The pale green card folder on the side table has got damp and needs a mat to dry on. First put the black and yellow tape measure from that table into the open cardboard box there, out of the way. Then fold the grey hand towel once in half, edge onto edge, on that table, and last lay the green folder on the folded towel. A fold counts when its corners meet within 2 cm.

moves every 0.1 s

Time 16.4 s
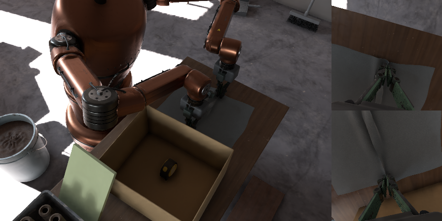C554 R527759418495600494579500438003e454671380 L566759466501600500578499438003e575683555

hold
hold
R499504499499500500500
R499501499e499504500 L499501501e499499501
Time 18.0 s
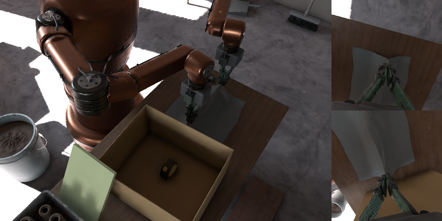C554 R527736417496600492578498438002e449660385 L566736467501600500578499438003e567669557

R499472500e495479510 L500472500e490477501
R499471500e495479510 L500472501e490476501
R499471500e495478510 L500472500e490476500
R500472500500500500500e496478510 L499472500e490476500
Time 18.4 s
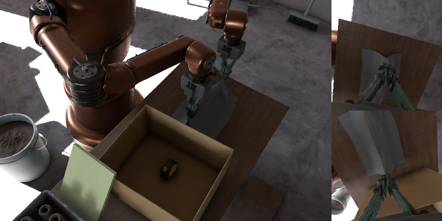C554 R527727417496600492578499438002e447654388 L566727467501600500578499438003e564661557

R500472500e496478510 L500472500e490477500
R500472500e496478510 L499471500e490477499
R500470501e496478510 L500470501e490476500
R499470501e496478510 L500470500e490475499
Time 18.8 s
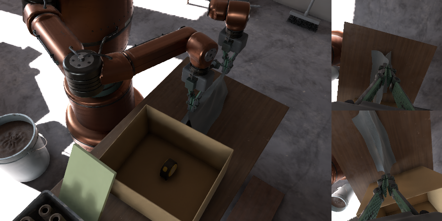C554 R527718417496600493578499438002e446646391 L566718467501600500578499438003e561654557

R500471500500500500500e496478510 L500471500e490476499
R500471500e497479510 L500471500e490476499
R500471500e497479510 L499471500500500500500e491477498
R499472500e497481509 L499472500e491479498
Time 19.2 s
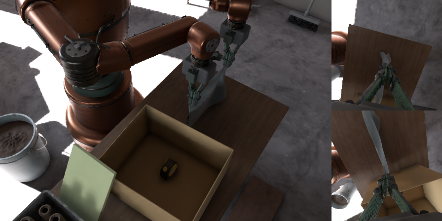C554 R527708417495600493578499438002e445640395 L566709467501600500578499438003e558646557

R500475500e498484509 L500474500e491481498
R500479500e498486509 L500479500e491483498
R500485500500500501500e499493508 L500485500500500500500e493489498
Re500500506 Le495497498
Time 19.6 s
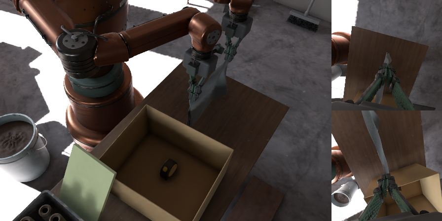C554 R527701417495600493578499438002e444635397 L566701467501600500578499438003e555640556

hold
hold
hold
L500498501500500500500
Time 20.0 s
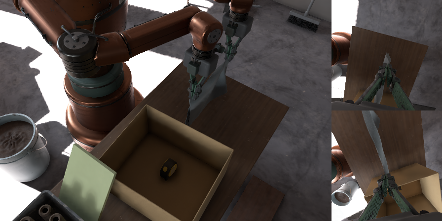C554 R527701417494600493578500438002e444636398 L566701467501600500578499438003e554641556

hold
hold
hold
hold
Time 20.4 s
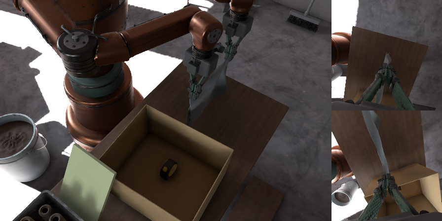C554 R527701417494600493578500438002e444636398 L566701467501600500578499438003e554641556

hold
hold
hold
hold
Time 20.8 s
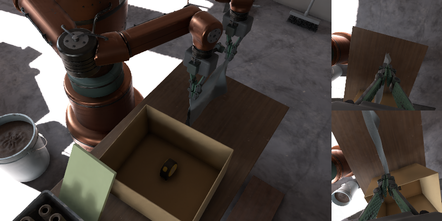C554 R527700417494600493578500438002e444636398 L566701467501600500578499438003e554641556

hold
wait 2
R503497505 L503500505
R507495510 L507501510
R511493515 L510502515
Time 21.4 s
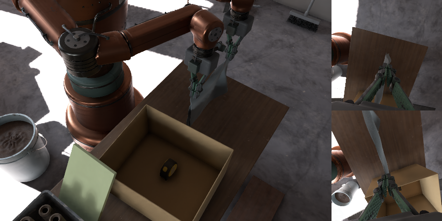C554 R529700419495600493578500438002e445635399 L567701468501600500578499438003e554641557

R512491517 L512503518
R513491518 L512503518
R512491518 L512503518
R511493516 L511503516
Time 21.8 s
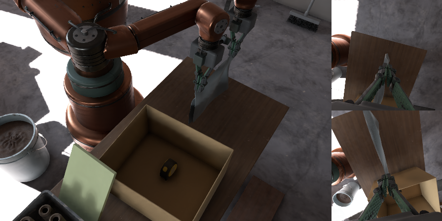C554 R533697424494600493578500438002e450634403 L571702474501600500578499438003e555641562

R509493514 L510502513
R506495509 L506501509
hold
hold
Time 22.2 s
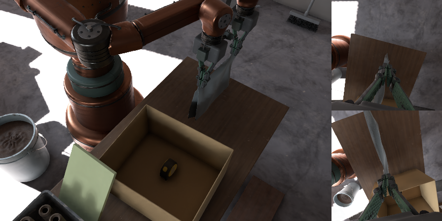C554 R535696427494600493578500438002e453634405 L573703477501600500578499438003e555641565

hold
hold
hold
hold
hold
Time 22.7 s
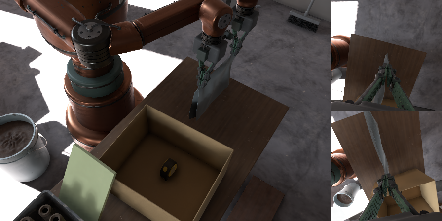C554 R535696427495600493578500438002e453634405 L573703477501600500578499438003e555641565

hold
L500499500
hold
R499501500 L500501500
R500508500 L500508500
R499516499501500500500 L500516500
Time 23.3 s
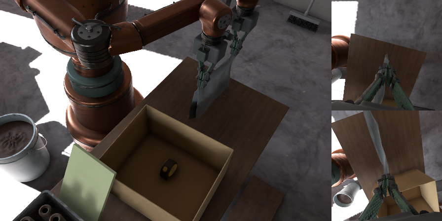C554 R535697427495600493578500438002e453634405 L573704477501600500578499438003e555641565

R498521498 L498521498
R496522495 L496522496
R494519493 L492519494
R492518491 L490517493
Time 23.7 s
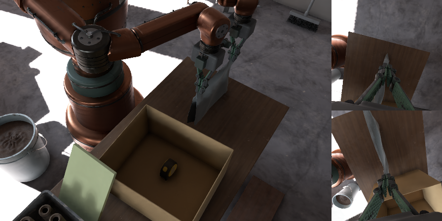C554 R534704426494600494578500438002e452638405 L572710475500600500578500438003e555645564

R491516490 L488516492
R490516490 L487516492
R489517491 L487517493
R488519494 L487518496
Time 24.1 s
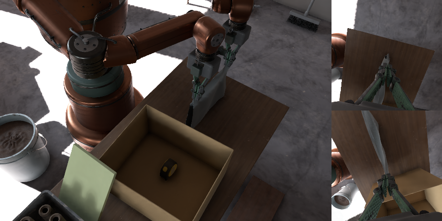C554 R531709423495600494578500438002e448641402 L568716473501600500579500438003e554648562

R484522502 L485521502
R479527510 L481524508
R474530517 L477528515
R470532521e483517491 L474529519
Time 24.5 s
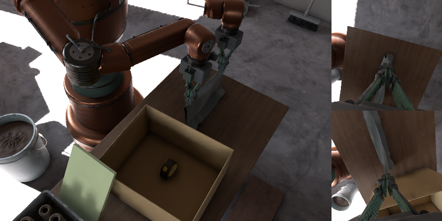C554 R524718426495600493578500438002e444646400 L562724476501600500578499438003e553652564

R466535525e482518491 L471531521
R462538528 L469532523
R459541530 L466534525
R458542531 L465535526
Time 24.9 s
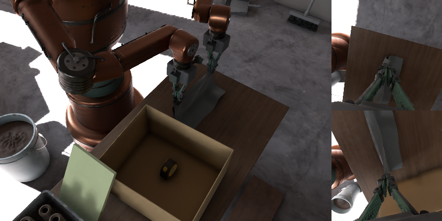C554 R513730434495600493578500438002e438652397 L552734483501600500578499438003e552658571

R457543531 L464535526
R458543532 L465534526
R459541531 L466533525e492516520
R462538528 L468531523
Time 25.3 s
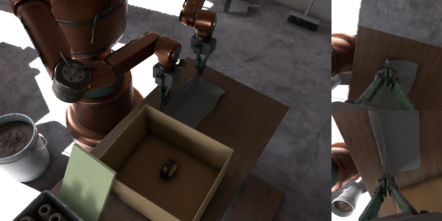C554 R500744445495600493578500438002e432662397 L542745491501600500579499438003e549664579

R469531523 L474525519
R476525518 L479520515
R485515511 L488511509
L494506505
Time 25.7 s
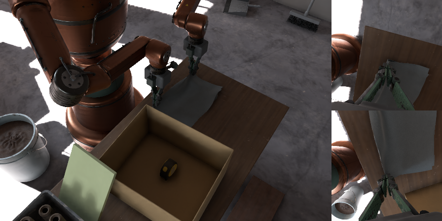C554 R492751450495600493578500438002e429668398 L535751496501600500578499438003e547668583

R497502502
hold
hold
R499500501 L501501498
L503503496
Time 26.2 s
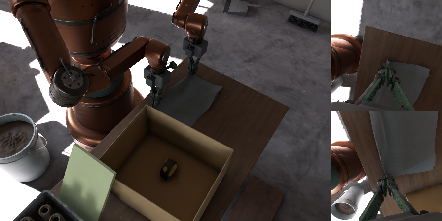C554 R492752451495600494578500438002e428668398 L535752496501600500578499438003e547668583

R498500502 L504505494
R498500502499500500500 L504506495
R497500502 L503507496
L502508497
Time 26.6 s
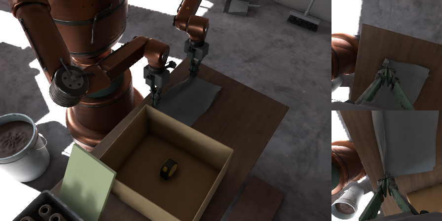C554 R491752451495600493578500438002e428669398 L537754494501600500578500438003e547669582

R498500501 L501509498
R498500501 L501509499
R498500501
L500504500
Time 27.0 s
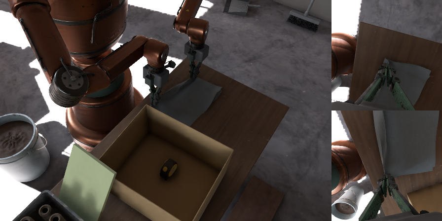C554 R491752452495600493578500438002e428669398 L537756494501600500578499438003e547670581

hold
hold
L500502501
hold
L500500500
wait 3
L500500500
hold
hold
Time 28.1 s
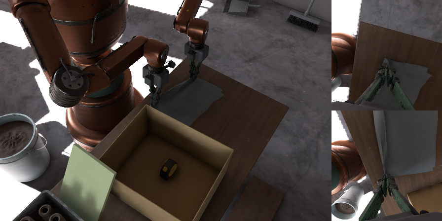C554 R491752452495600493578500438002e428669398 L537756493501600500578499438003e547670580

hold
hold
L500500500500500500537
hold
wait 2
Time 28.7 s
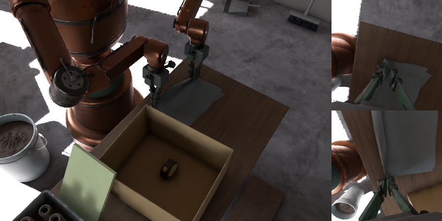C554 R491752452495600493578500438002e428669398 L537756493501600500578499438017e547670580

hold
hold
hold
hold
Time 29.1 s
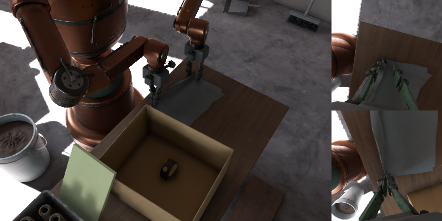C554 R491752452495600493578500438002e428669398 L537756493501600500578499438040e547670580

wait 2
L500495501
L500486502
L504475500
L511465495
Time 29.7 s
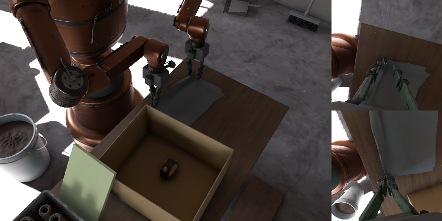C554 R491752452495600493578500438002e428669398 L537753494501600500578499438040e547669581

L524467488
L539477481
L550491477
L556499474
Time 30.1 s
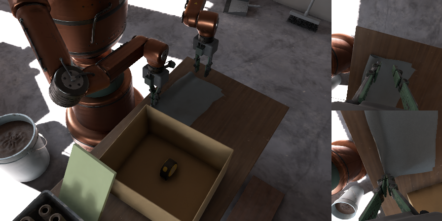C554 R491752452495600493578500438002e428669398 L547744489501600500578500438040e550664577

L557504473
L556508473
L550513474
L542519476
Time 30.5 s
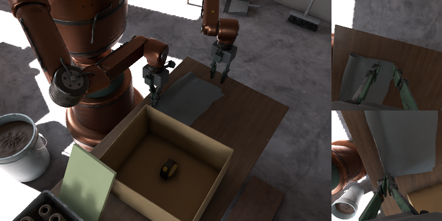C554 R491752452495600493578500438002e428669398 L565747480500600501578501438040e550663566

L532521481
L523520486
L514515491
L507509495
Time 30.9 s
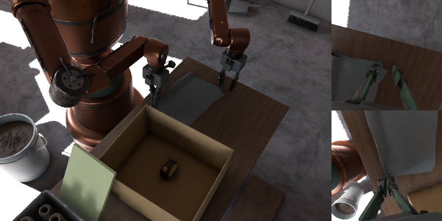C554 R491752452495600493578500438002e428669398 L574753475500600500578500438040e548666558

hold
hold
hold
hold
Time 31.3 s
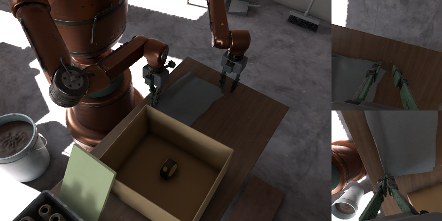C554 R491752452495600493578500438002e428669398 L574754474501600500578500438040e548666557

L500506500
L500512500
L500516500
L500514500
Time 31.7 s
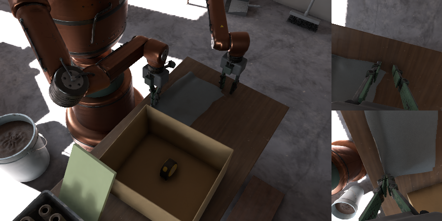C554 R491752451495600493578500438002e428669398 L574757474501600500578500438040e547668556

hold
hold
L500503497
L501503494
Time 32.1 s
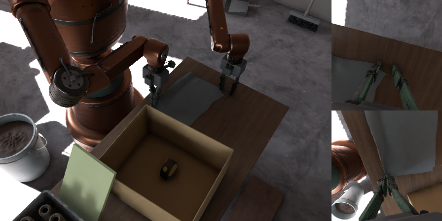C554 R491752452495600493578500438002e428669398 L574758474501600500578500438040e546668556

L502503489
L502502487
L502502485
L502502485
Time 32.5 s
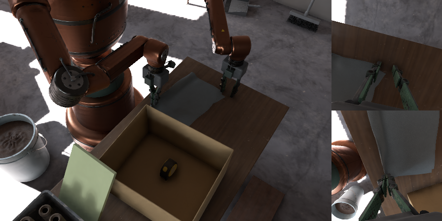C554 R491752452495600493578500438002e428669398 L575758470500600500578500438040e545669551

L502502486
L502502488499500499500
L502502491
L501501495
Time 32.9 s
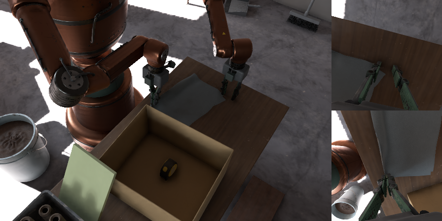C554 R491752452495600493578500438002e428669398 L576758466500600500578500438040e544669547

L500497498
L500490499
L500480500e507488506
L500472500
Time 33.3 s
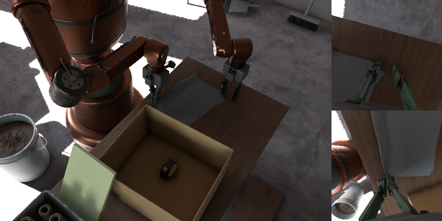C554 R491752451495600493578500438002e428669398 L576756466501600500578499438040e545668548

L500476500
hold
L500495500
hold
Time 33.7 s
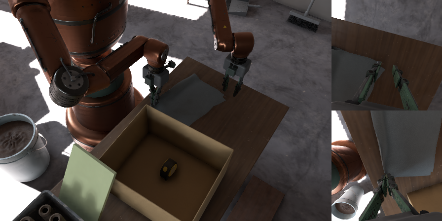C554 R491752451495600493578500438002e428669398 L576750466501600500578499438040e547664549

hold
R500500500500500500540 L498502492500504500500
R500500500500500500540 L497506484500508500500
R500500500500500500540 L495509475500512501500
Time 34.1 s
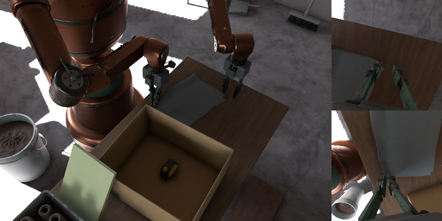C554 R491752452495600493578500438010e428669398 L575751463501600500575499434040e546664547

R499498500500500500540 L495511472501514501500
R499488500500500500540 L495513475501512501500
R502478500500500500540 L496515481500509500500
R516472497501502499540 L497516490
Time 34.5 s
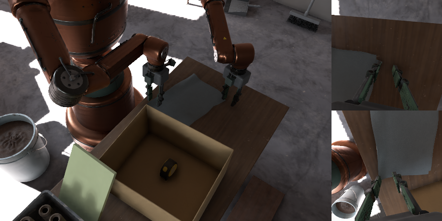C554 R491748451495600493578500438045e428668397 L574756455499600500566501425040e542666536

R532474494502505498535 L499515496
R549483490503507498500 L500511499
R559493488504508497500
R563502487504509497500
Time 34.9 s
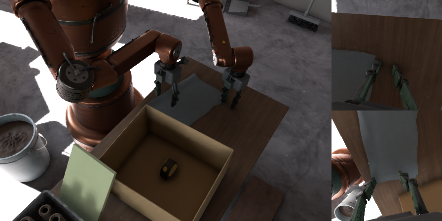C554 R506743448497600496573500432075e434664399 L574758455500600500566500425040e540667534

R563509487504509496500
R555520489
R544530491502504497500
R531535494
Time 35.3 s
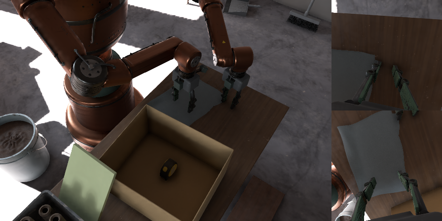C554 R523749445498600500569501427075e443666406 L574758455500600500566500425040e540667534

R520533496500501498500
R511527497
R505520499
R501513500
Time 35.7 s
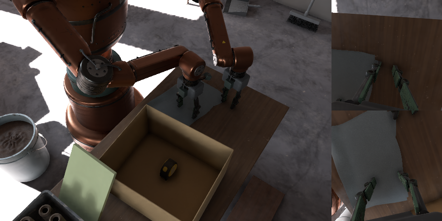C554 R527758444499600500568501427075e446671411 L574758455500600500566500425040e540667534

hold
hold
hold
hold
hold
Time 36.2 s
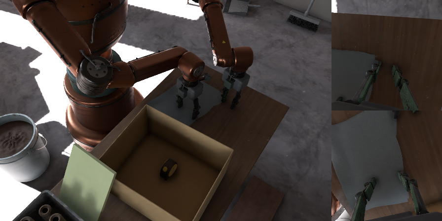C554 R526758444500600500568500427075e445671412 L574758455500600500566500425040e540667534

R500501499
R500502499
R500502499500501500500
R499502498500502500500
R498502497500504501500
R497502496500505501500
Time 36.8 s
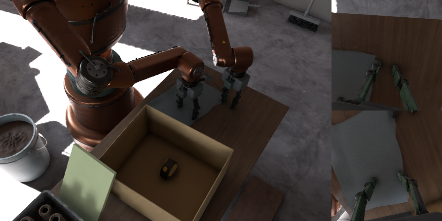C554 R526759443500600500566500425075e445672411 L574758455500600500566500425040e540667534

R497502495501505501500
R497502495501505500500
R497502495500505500500
R497502496500504500500
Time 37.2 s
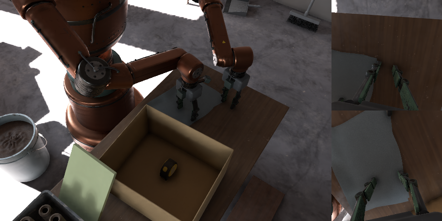C554 R526759442501600500563500422075e444672411 L574758455500600500566500425040e540667534

R498501497500503501500
R498501498
R499496499
R499489499e501491495
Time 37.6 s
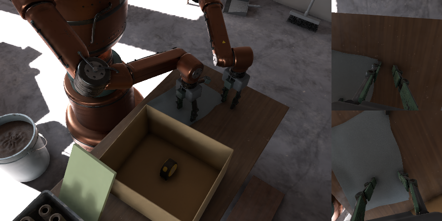C554 R525758441500600500561500421075e444672410 L574758455500600500566500425040e540667534

R500477499
R500468500
R500472500
R500483501
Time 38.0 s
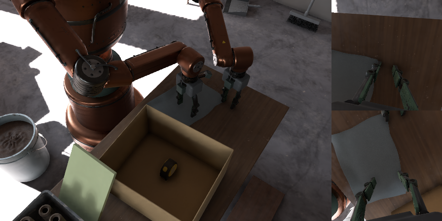C554 R525750441500600500561500421075e444667408 L574758455500600500566500425040e540667534

hold
hold
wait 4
R501501500
hold
